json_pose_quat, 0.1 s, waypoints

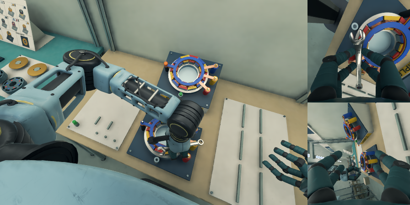R 365 -288 1065, 53 80 -26, -14 -22 -97, 69, tips 19 -43 131, 19 43 131, -19 42 131, -19 -42 131. L 287 13 1011, 0 0 -100, 85 53 0, 9, tips 19 12 131, 19 -13 131, -19 -12 130, -19 12 131. Base. Camera 118 24 1530, 51 21 -83, 38 -93 0
{"right": {"position": [0.365, -0.288, 1.065], "rotation": [0.582, -0.760, 0.230, -0.176], "gripper": 0.069, "thumb": [0.019, -0.043, 0.131], "index": [0.019, 0.043, 0.131], "middle": [-0.019, 0.042, 0.131], "ring": [-0.019, -0.042, 0.131]}, "left": {"position": [0.287, 0.013, 1.011], "rotation": [0.000, -0.485, -0.875, 0.002], "gripper": 0.009, "thumb": [0.019, 0.012, 0.131], "index": [0.019, -0.013, 0.131], "middle": [-0.019, -0.012, 0.130], "ring": [-0.019, 0.012, 0.131]}, "base": [0.000, 0.000, 0.000]}

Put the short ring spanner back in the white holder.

{"right": {"rotation": [0.581, -0.760, 0.230, -0.176], "ring": [-0.019, -0.043, 0.131]}, "left": {"position": [0.297, 0.057, 1.012], "rotation": [0.001, -0.350, -0.937, -0.004], "gripper": 0.000, "thumb": [0.019, -0.003, 0.124], "index": [0.019, 0.010, 0.119], "middle": [-0.019, 0.008, 0.120], "ring": [-0.019, -0.010, 0.119]}}
